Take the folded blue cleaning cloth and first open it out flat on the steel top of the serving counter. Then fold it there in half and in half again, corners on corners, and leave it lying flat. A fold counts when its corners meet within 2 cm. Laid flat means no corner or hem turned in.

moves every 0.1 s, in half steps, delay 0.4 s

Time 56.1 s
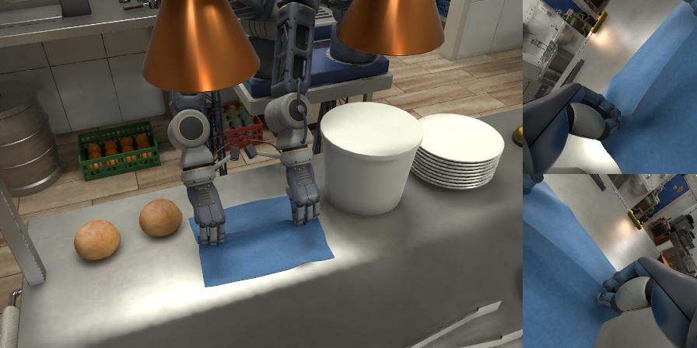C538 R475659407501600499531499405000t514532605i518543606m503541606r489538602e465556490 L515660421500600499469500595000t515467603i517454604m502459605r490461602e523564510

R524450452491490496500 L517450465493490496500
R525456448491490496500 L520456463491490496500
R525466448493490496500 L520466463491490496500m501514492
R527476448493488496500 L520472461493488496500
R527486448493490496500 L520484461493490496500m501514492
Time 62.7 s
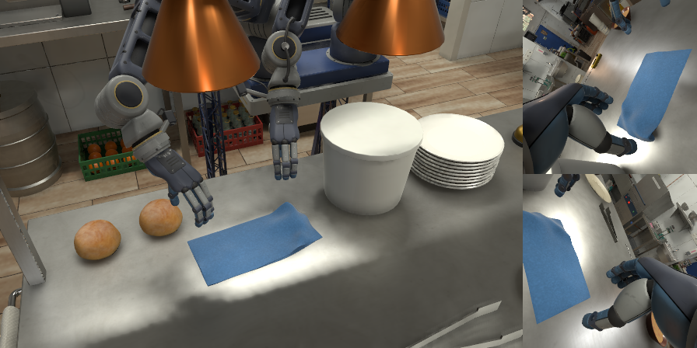C538 R466635401503600497583496444064t512501604i518578605m503577605r490578602e459561490 L506635434501600496499504600064t512499604i518422605m503422605r489422602e534541522

hold
hold
L500500502
hold
hold
R502498502500498500500
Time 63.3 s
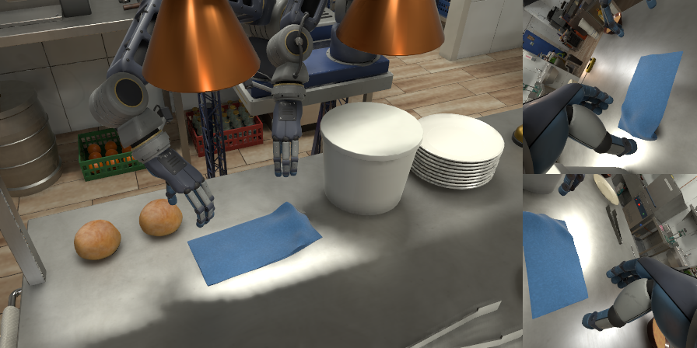C538 R466633400500600500586500448064t512501604i518578605m503577605r490578602e462564486 L507633434500600500505500600064t512499604i518422605m503422605r489422602e543540519

hold
hold
R515502505500488500500 L494502499500514500500
R529506508500476500500 L487508493500530500500
R535510507498472500500 L487510491500536500500
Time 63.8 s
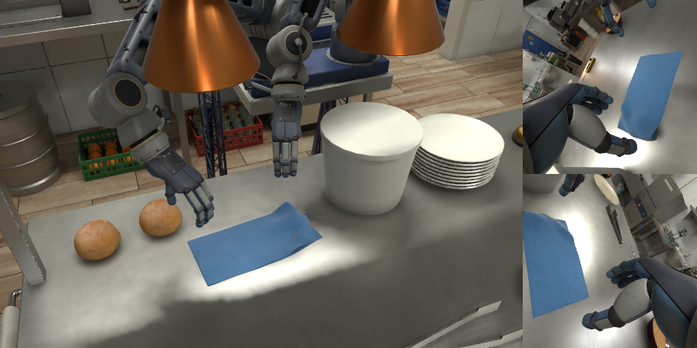C538 R465633400500600500586500449064t512501604i518578605m503577605r490578602e462564486 L507633434500600500505500600064t512499604i518422605m503422605r489422602e543541519

R533508509498472500500 L487510491500538500500
R535510509500470500500 L485508491500538502500
R535510507500470500500 L487508491500536502500
R535510507500472500500 L487508493500536500500
R535510509500472500500 L485508491500538500500
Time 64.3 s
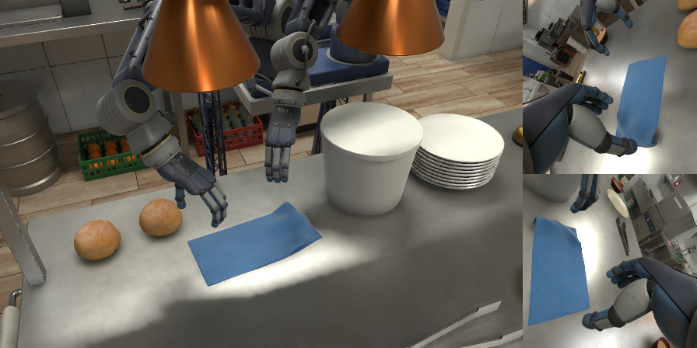C538 R471635401500600499593500464064t512501604i518578605m503577605r490578602e463567484 L504635432501600500526500597064t512499604i518422605m503422605r489422602e548543515

R535510509500472500500 L485508491500538502500
R533510509500472500500 L487510491500536502500
R535510507500470500500 L487508491500536500500
R533510509500470500500 L487508491500536500500
R535510509500472500500 L487508491500538500500
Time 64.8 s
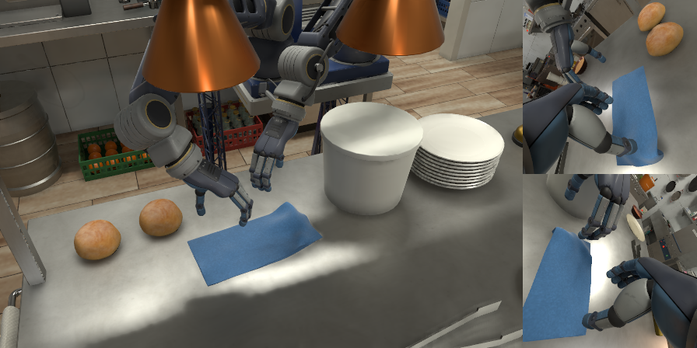C538 R480639402500600499600500491064t512501604i518578605m503577605r490578602e467572480 L500638429500600500558500582064t512499604i518422605m503422605r489422602e562553506

R533510507500472500500 L485510491500536500500
R533518507500476500500 L483516491500532500500
R532524504500482500500 L478526489500526500500
R532534502500488500500 L470540488500516500500
R529540500500494500500 L466548487
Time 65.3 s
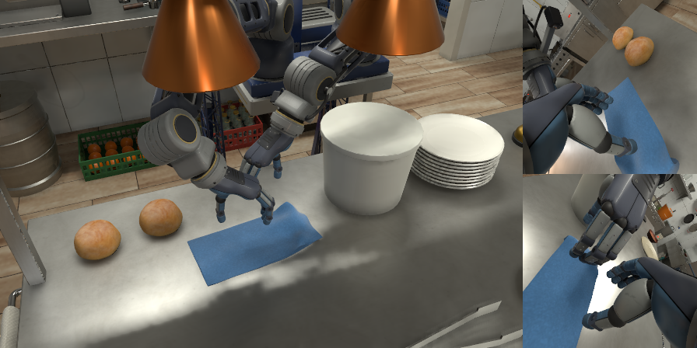C538 R490642404500600499598500518064t512501604i518578605m503577605r490578602e472578476 L496641426500600500582500557064t512499604i518422605m503422605r489422602e572570497

R516526501 L477532491
R506506501 L492510498
R502498502
hold
L502498502
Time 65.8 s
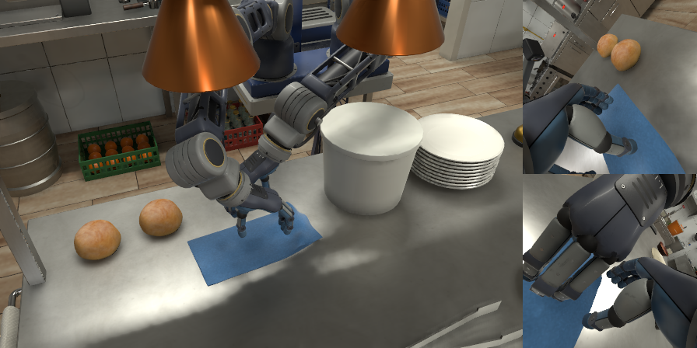C538 R498651404500600500595500530064t512501604i518578605m503577605r490578602e478585472 L489651422500600501590500543064t512499604i518422605m503422605r489422602e566585491

hold
hold
L502496502
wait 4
Le492492500
Le487482504
